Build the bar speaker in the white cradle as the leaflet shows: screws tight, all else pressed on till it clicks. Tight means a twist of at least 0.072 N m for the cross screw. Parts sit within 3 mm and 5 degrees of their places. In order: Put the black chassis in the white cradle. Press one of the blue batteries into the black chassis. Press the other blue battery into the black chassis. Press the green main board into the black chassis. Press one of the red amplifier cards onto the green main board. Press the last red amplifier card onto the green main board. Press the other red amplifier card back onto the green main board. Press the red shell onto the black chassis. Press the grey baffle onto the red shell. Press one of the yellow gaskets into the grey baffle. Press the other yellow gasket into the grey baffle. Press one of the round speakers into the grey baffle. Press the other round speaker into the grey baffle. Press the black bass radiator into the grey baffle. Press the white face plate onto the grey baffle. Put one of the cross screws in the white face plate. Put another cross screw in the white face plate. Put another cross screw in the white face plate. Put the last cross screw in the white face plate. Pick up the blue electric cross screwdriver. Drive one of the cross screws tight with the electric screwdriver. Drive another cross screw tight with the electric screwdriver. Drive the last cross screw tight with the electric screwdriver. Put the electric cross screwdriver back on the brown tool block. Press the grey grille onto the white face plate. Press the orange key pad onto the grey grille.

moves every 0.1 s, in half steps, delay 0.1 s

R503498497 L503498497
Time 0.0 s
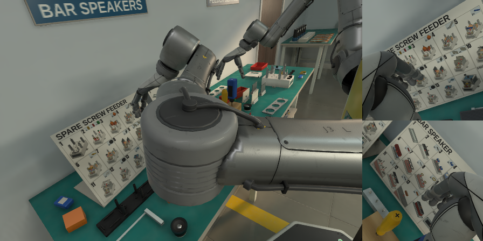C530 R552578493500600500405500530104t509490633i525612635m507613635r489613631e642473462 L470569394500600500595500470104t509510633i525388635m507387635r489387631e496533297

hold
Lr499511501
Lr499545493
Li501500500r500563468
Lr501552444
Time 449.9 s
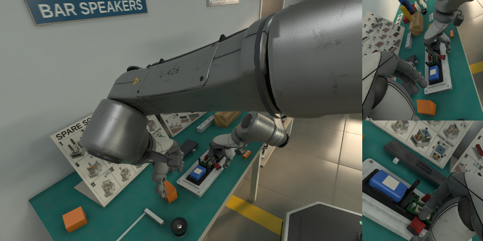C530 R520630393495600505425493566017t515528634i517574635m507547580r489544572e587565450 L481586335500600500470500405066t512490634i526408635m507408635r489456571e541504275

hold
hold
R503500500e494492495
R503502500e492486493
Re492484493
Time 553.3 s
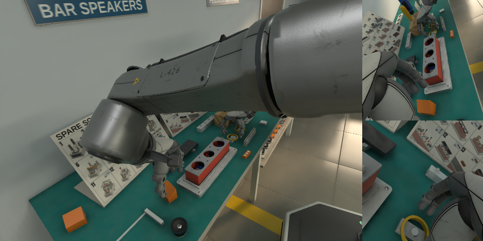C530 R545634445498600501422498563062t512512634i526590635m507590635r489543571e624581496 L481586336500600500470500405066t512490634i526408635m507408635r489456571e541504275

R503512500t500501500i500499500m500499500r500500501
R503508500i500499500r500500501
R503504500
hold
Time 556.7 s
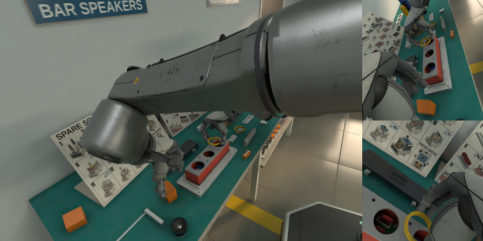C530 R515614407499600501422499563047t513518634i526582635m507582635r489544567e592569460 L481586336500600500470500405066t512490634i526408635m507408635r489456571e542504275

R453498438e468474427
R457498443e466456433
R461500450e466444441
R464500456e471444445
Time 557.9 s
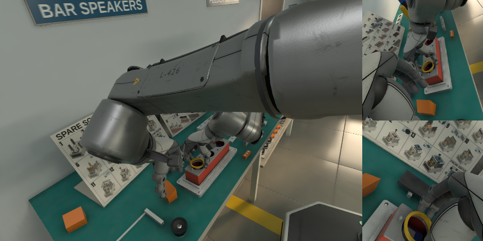C530 R499620386498600501422498563047t513518634i526582635m507582635r489544567e581552435 L481586336500600500470500405066t512490634i526408635m507408635r489456571e542504275

hold
hold
R504500501
Re498490493
R504500501t499504500
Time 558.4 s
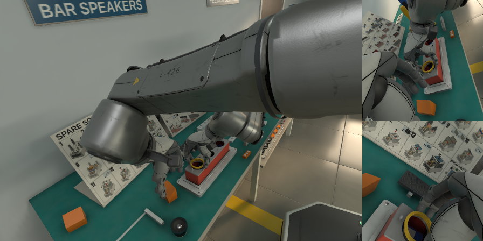C530 R499620387498600501422498563047t513518634i526582635m507582635r489544567e580551435 L481586336500600500470500405066t512490634i526408635m507408635r489456571e542504275

R503502503t499504500e497488492
Rt499505499e497492492
Rt499505499
Rt499505499
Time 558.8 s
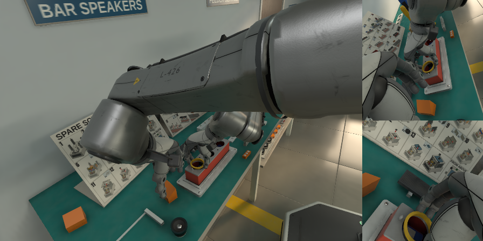C530 R499620387498600501422498563047t513518634i526581635m507581635r489544567e580549435 L481586335500600500470500405066t512490634i526408635m507408635r489456571e542504275

Rt499505500
Rt499505500
R506498500t499505500m500499500
Rt499505499e498490493
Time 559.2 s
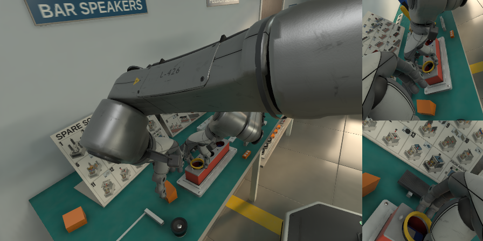C530 R499620387498600501422498563047t513518634i526581635m507582635r489544567e580549435 L481586335500600500470500405066t512490634i526408635m507408635r489456571e542504275

Rt499504499
Rt499504499m500498500
Rt499504500
Rt499505500
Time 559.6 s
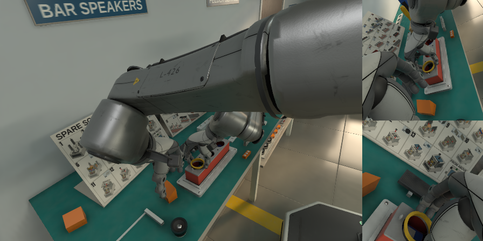C530 R499620387498600501422498563047t513518634i526582635m507582635r489544567e579547435 L481586336500600500470500405066t512490634i526408635m507408635r489456571e542504275

Rt499505500
Rt499505499
R503502500t499504499
Rt499504499
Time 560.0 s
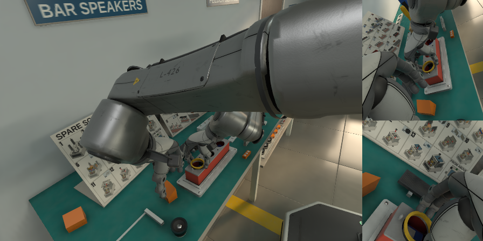C530 R499620387498600501422498563047t513518634i526582635m507582635r489544567e579547435 L481586336500600500470500405066t512490634i526408635m507408635r489456571e542504275

R504504501t499504500
Rt499504500
Rt499505500
Rt499505499
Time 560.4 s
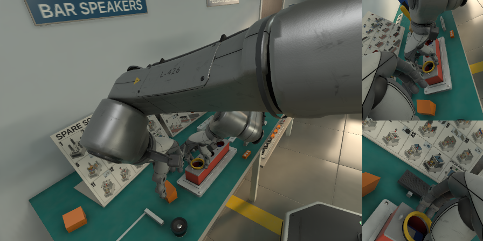C530 R499621387498600501422498563047t513518634i526582635m507581635r489544567e580547435 L481586335500600500470500405066t512490634i526408635m507408635r489456571e542504275

Rt499505499
Rt499505499
R503500500t499504499
R503498500t499504499
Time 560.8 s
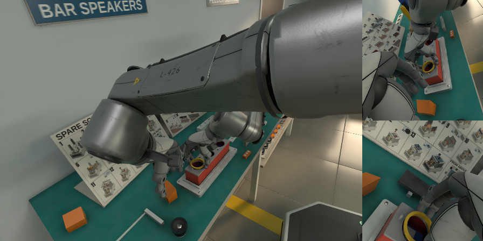C530 R499620387498600501422498563047t513518634i526582635m507581635r489544567e580547434 L481586336500600500470500405066t512490634i526408635m507408635r489456571e541504275

Rt499505500
R504498501t499503500m500499500
Rt500501500i500499500
Rt500500499i500501500m500500499
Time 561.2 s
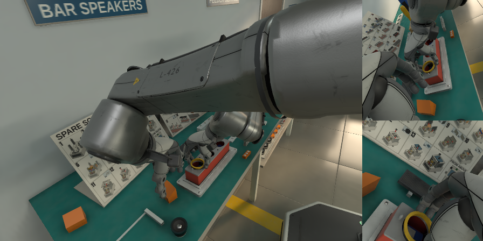C530 R499620387498600501422498563048t513518634i526582635m507582635r489544567e579547435 L481586336500600500470500405066t512490634i526408635m507408635r489456571e542504275

Rt500499500m500501500
Ri500501500
Rt500499500i500502500m500502500
Rt500498500i500503500m500504500
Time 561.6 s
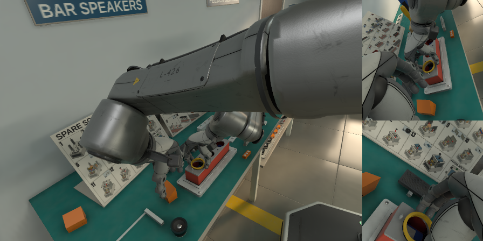C530 R499620387498600501422498563050t513516634i526583635m507582635r489544567e580547435 L481586335500600500470500405066t512490634i526408635m507408635r489456571e542504275

Rm500504500
Ri500502500r500500502
Rr500499503
Ri500501500r500499504
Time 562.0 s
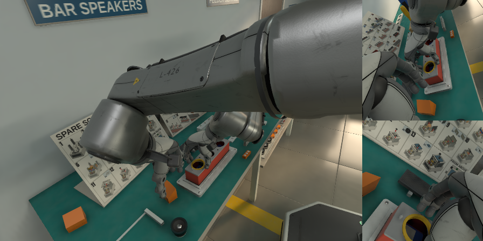C530 R499620387498600501422498563055t513515634i526586635m507586635r489544569e580547435 L481586336500600500470500405066t512490634i526408635m507408635r489456571e542504275

hold
hold
hold
R503488500t500499500i500502500m500502500
R504478498
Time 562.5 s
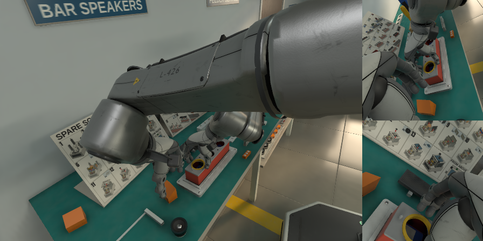C530 R499620387498600501422498563056t513515634i526586635m507586635r489543571e579547435 L481586336500600500470500405066t512490634i526408635m507408635r489456571e542504275

R514480493t499496500i500504500m500504501
R521488489t500499500i500501500m500501501
R523494486t499496500i500504500m500504500
R524496484t500499500i500501500m500501500
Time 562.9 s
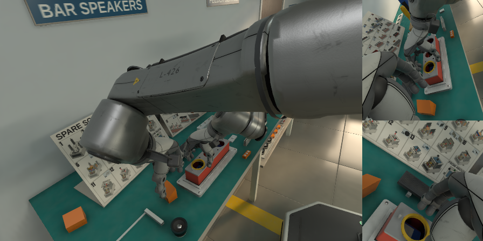C530 R502617385498600501422498563061t512512634i526589635m507590636r489543571e579546436 L481586336501600500470500405066t512490634i526408635m507408635r489456571e542504275

R526498483t499496500i500504500m500504500
R526500483t500499500i500501500m500501500
R520506486t499496500i500504500m500504500e499502489
R514516491t499496500i500504500m500504500e501506487
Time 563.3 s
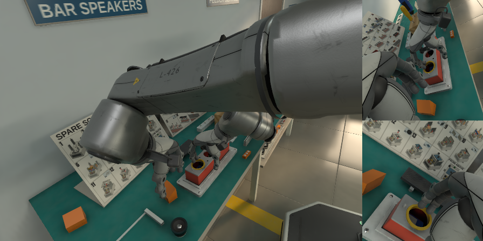C530 R507617381498600501422498563067t512509634i526593635m507593635r489543571e579546436 L481586336501600500470500405066t512490634i526408635m507408635r489456571e542504275

R508520497e503512487
R506520500
R504516501
R503514500
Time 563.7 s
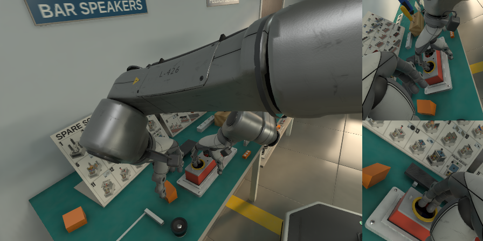C530 R508622380498600501422498563075t511506634i526596635m507597635r489543571e580548434 L481586336500600500470500405066t512490634i526408635m507408635r489456571e541504275

R502506501
hold
hold
hold
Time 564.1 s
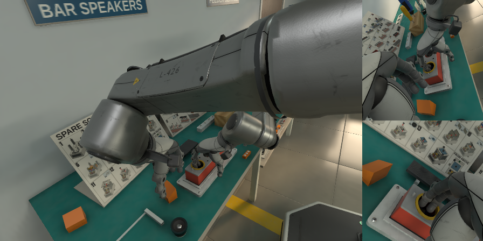C530 R508624380498600501422498563075t511506634i526596635m507597635r489543571e580549434 L481586335500600500470500405066t512490634i526408635m507408635r489456571e541504275

R503486500
R502474501t500501500i500498500m500498500
R499472504t500504500
R495476509t500510500i499495500m500495499r500500498
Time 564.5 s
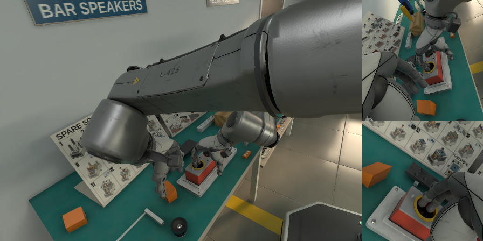C530 R507620380498600501422498563073t511506634i526595635m507596635r489543571e580547435 L481586335500600500470500405066t512490634i526408635m507408635r489456571e541504275

R488484514t500502500i500498500m500498500r500500501
R481492518t500502500i500495500m500495500r500500501
R479496518t501503500i500495500m500495500
R479496518t501506500i500494500m500494500
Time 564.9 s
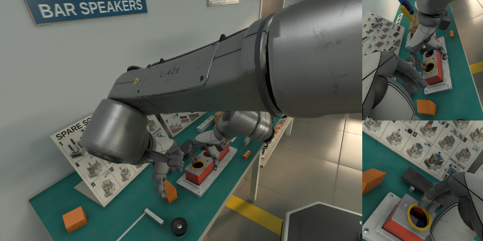C530 R504618383499600501422498563063t512511634i526591635m507591635r489543571e579546435 L481586336500600500470500405066t512490634i526408635m507408635r489456571e541504275

R483498517t501508500i500495500m500495500
R485498517t501504500i500494500m500494500
R492500512t501505500i500492500m500492500
R499500504i500495500m500495500e499498492
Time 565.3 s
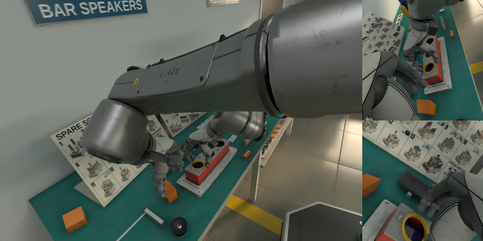C530 R499618387499600501422498563047t513519634i526582636m507582635r489543571e579546435 L481586336500600500470500405066t512490634i526408635m507408635r489456571e542504275

Rt501504500i500495500m500495500
Rt501504500i500496500m500496500
R504498501t501504500
Rt500502500m500499500
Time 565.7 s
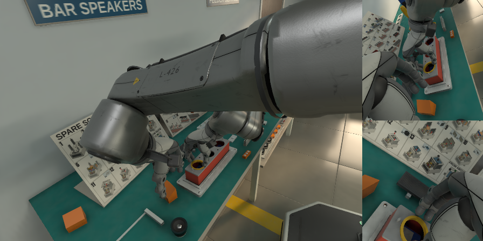C530 R499618387498600501422498563037t514523634i526576635m507576635r489543571e579546435 L481586335500600500470500405066t512490634i526408635m507408635r489456571e542504275

Rt501510498i499494499m500495499r500500498
Rt500501500i500499500m500499500r500499500
Ri500501500r500500501
Rr500500501
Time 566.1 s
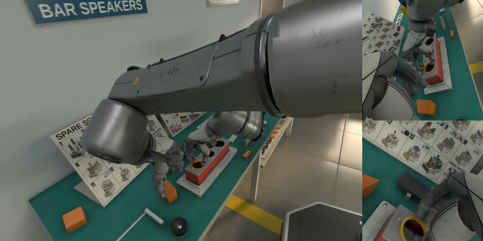C530 R499618387498600501422498563029t515528634i525573635m507574635r489543571e579546435 L481586336500600500470500405066t512490634i526408635m507408635r489456571e541504275

hold
R503500500
R503502500
hold
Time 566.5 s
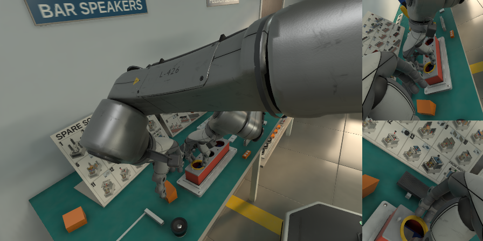C530 R499619387498600501422498563033t514526634i525575635m507575635r489543571e579546435 L481586336500600500470500405066t512490634i526408635m507408635r489456571e541504275

R503502503
R503502503
R503502500
R503502500
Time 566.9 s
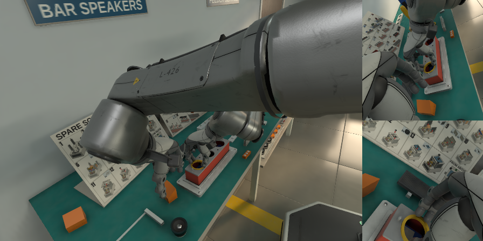C530 R499620387498600501422498563033t514526634i525575635m507575635r489543571e580547435 L481586336500600500470500405066t512490634i526408635m507408635r489456571e541504275

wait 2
Rm500501501
Rt500501500
hold
R504502501
hold
Rm500502501
hold
R503504500
R503506500
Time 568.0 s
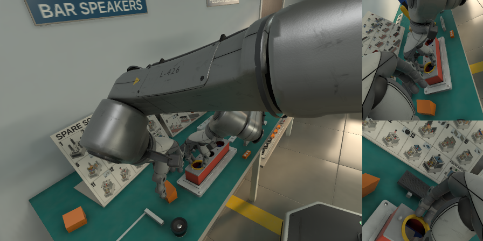C530 R499620387498600501422498563032t515526634i525575635m507575635r489543571e580547435 L481586336500600500470500405066t512490634i526408635m507408635r489456571e541504275

R504506501t500499500
R504508501m501502501
hold
R504508501
Rm500503502
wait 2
R504496501i500501500m500504502
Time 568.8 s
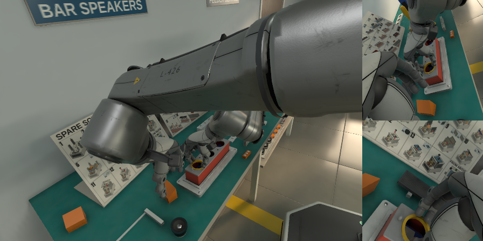C530 R499620387498600501422498563033t515526634i525575635m507575635r489543571e580547434 L481586335500600500470500405066t512490634i526408635m507408635r489456571e541504275

R506482502t500497500i500502500m500506502
R512466513
R522458527m500500499
R536472544t500498500i500503500m500500499e501478562
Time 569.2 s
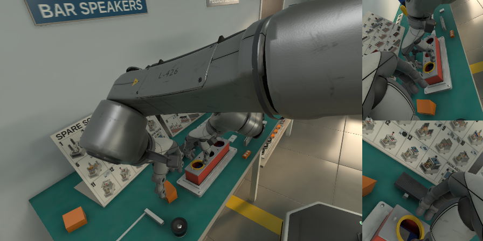C530 R501614389498600501422498563039t514523634i525577635m507580636r489543571e579544441 L481586335501600500470500405066t512490634i526408635m507408635r489456571e541504275

R548488561i500502500e506484578
R554496569t499497500i500504500m500503500e514492584
R556498573t500498500i500502500m500501500e520496584
R559500573t499496500i500504500m500503500e524496582
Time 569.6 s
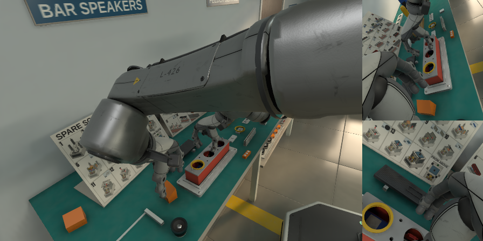C530 R511613403497600500422498563044t514521634i525581635m507581636r489543571e582541459 L481586336501600500470500405066t512490634i526408635m507408635r489456571e542504275

R557500574t500499500i500501500m500501500e528496580
R557500574t499496500i500504500m500504500e531496577
R559500573t500499500i500501500m500501500e535496576
R559500573t499496500i500504500m500504500e537496573
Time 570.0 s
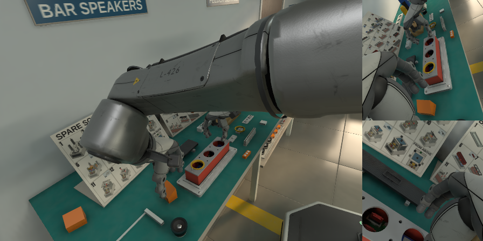C530 R523613419497600500422498563050t513518634i525584635m507584636r489543571e589540477 L481586336501600500470500405066t512490634i526408635m507408635r489456571e542504275

R559498573t500499500i500501500m500501500e541494571
R559500573t499496500i500504500m500504500e544494568
R557504571t499496500i500504500m500504500e547494565
R558510570e549498562
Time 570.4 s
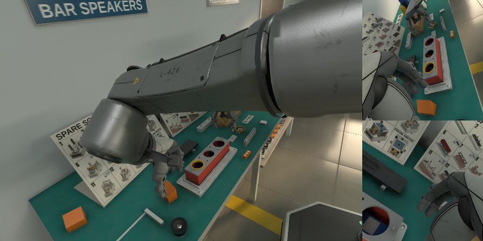C530 R535614434498600501422498563058t513514634i525588635m507588636r489543571e598539493 L481586336501600500470500405066t512490634i526408635m507408635r489456571e542504275

R560512568e554502560
R560516566e555502556
R558518564e557504553
R555518562e557504547
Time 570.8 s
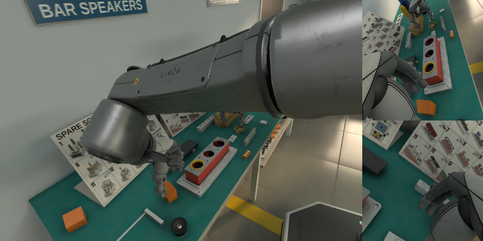C530 R547617448498600501422498563061t512513634i525589635m507589636r489543571e611539506 L481586336501600500470500405066t512490634i526408635m507408635r489456571e542504275

R553520557e557504542
R546522551e549504535
R538526541
R526534528
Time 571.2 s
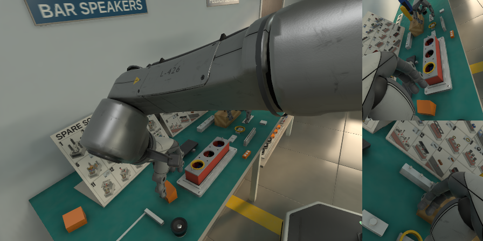C530 R557622459498600501422498563061t512513634i525589635m507589636r489543571e622540514 L481587336501600500470500405066t512490634i526408635m507408635r489456571e542505275

R515538513
R508538507
R503532503
R502524501e497512495
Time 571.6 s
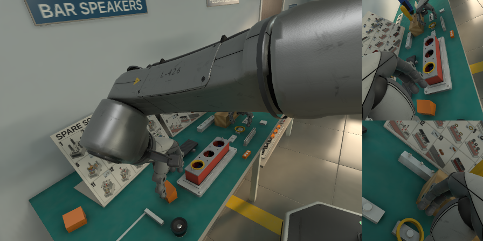C530 R558630461498600501422498563061t512512634i525589635m507589636r489543571e624546514 L481586335500600500470500405066t512490634i526408635m507408635r489456571e542505275

R503518500
R503508500
hold
hold
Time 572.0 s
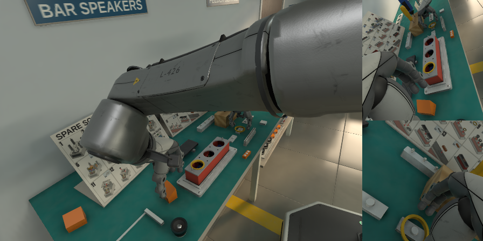C530 R558633461498600501422498563061t512512634i525589635m507589636r489543571e624547514 L481586336500600500470500405066t512490634i526408635m507408635r489456571e541504275

R503504500
R503512500
R504514501
R504510501
hold
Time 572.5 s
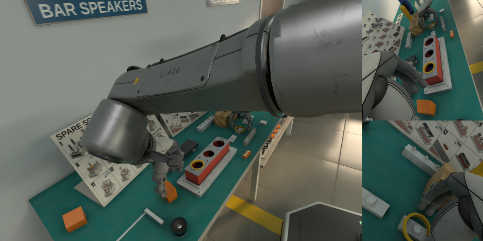C530 R559635461498600501422498563061t512512634i525589635m507589636r489543571e624549513 L481586336500600500470500405066t512490634i526408635m507408635r489456571e542504275

R502500501
R502500501
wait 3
Rt501504500i500496500m500496500
Rt501508500i500493500m500493500
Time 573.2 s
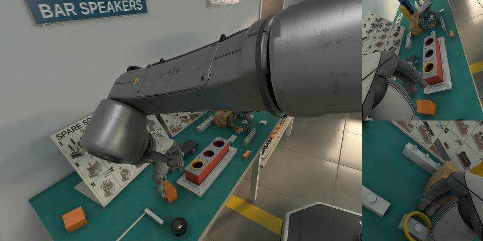C530 R559636461498600501422498563061t512513634i525589635m507589636r489543571e624549513 L481586336500600500470500405066t512490634i526408635m507408635r489456571e542504275

Rt502511500i500490500m500490500
Rt502511500i500490500m500489500
Rt500499500i500499500m500499500
Rt500503500m500499499r500500498
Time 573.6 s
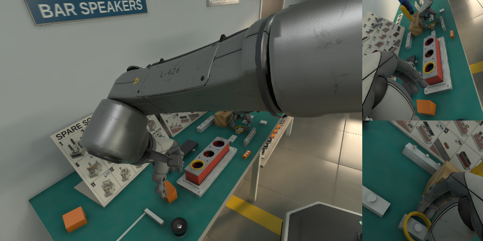C530 R558636461498600501422498563046t513519635i526581636m507581636r489543571e624549513 L481586336500600500470500405066t512490634i526408635m507408635r489456571e542504275

Rt500503499r500500497
Rt501506499i500498500m500497499r500500497
Rr500501498
hold
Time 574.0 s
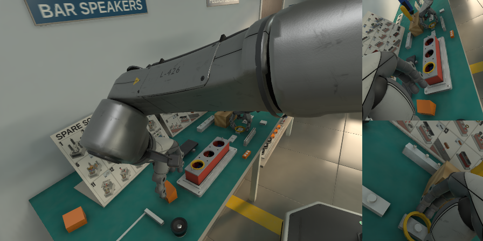C530 R559636461498600501422498563047t513519634i526582636m507582636r489544568e624549513 L481586336500600500470500405066t512490634i526408635m507408635r489456571e541504275

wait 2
R503486500
R501470498i499497499r500500499
R495458490e487472499
R487450481e475466492
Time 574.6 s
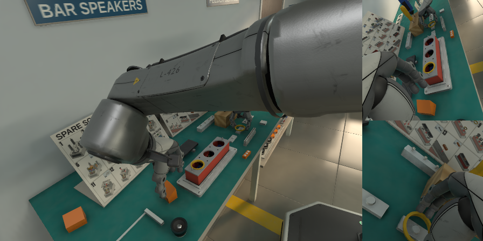C530 R558632461498600501422498563047t513519634i526582635m507582636r489544567e623546514 L481586336500600500470500405066t512490634i526408635m507408635r489456571e542504275

R475444468e464468484
R466440457e453470475
R460444449e447472467
R457448446e445476460
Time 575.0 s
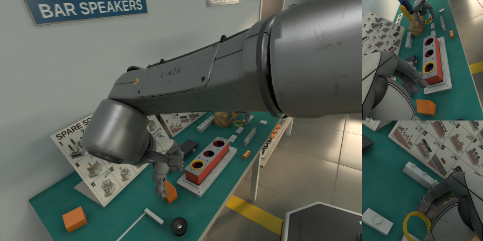C530 R552620453498600501422498563047t513519634i525582635m507582636r489544567e614540509 L481586335501600500470500405066t512490634i526408635m507408635r489456571e542504275

R454464441e442488451
R450480435e438498443
R447492433e441506437
R447498433e445510436
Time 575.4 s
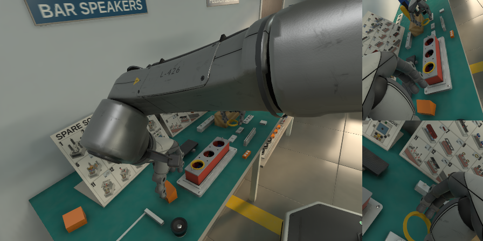C530 R541614440499600501422498563047t513519634i525582635m507582636r489544567e602538497 L481586336500600500470500405066t512490634i526408635m507408635r489456571e542504275

R452500437e450510435
R458500442e458510442
R463496449e465508446
R467500453e470510450
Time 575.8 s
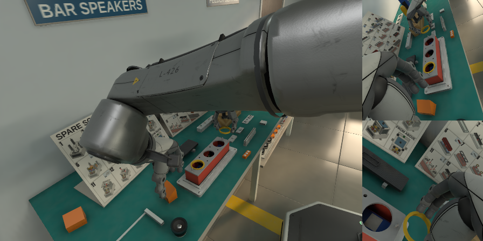C530 R531614426499600501422499563047t513519634i525582635m507582636r489544567e592540484 L481587335500600500470500405066t512490634i526408635m507408635r489456571e542504275

R469500460e476508455
R475506468e480512462
R486514480e488514474
R497522492e495518485
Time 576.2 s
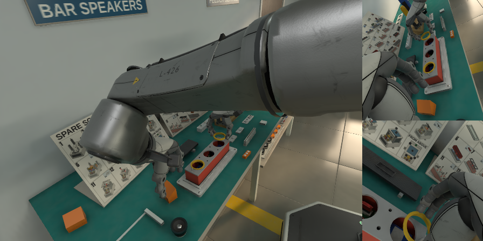C530 R524615418499600501422499563047t513519634i525582635m507582636r489544567e588542476 L481587335500600500470500405066t512490634i526408635m507408635r489456571e542504275

R501520498
R503514500
R502508501
hold
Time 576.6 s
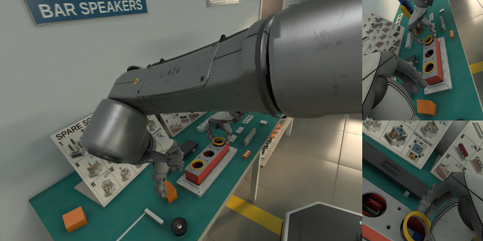C530 R524619417498600501422498563047t513519634i525582635m507582636r489544567e588544475 L481586336500600500470500405066t512490634i526408635m507408635r489456571e542504275

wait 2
R504498501
hold
R503500500
R503502500
hold
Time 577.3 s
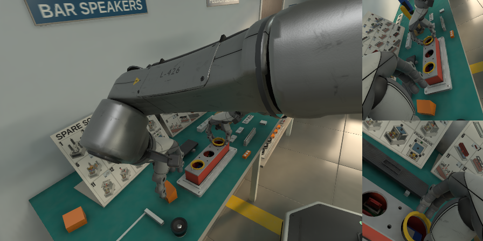C530 R524620417498600501422498563047t513519634i525582635m507582636r489544567e588545475 L481586336500600500470500405066t512490634i526408635m507408635r489456571e542504275

R503498500
hold
hold
R502498501
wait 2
Rt500503500i500499500m500498500
Rt500501500m500499500
Rt500499500i500501500m500501500
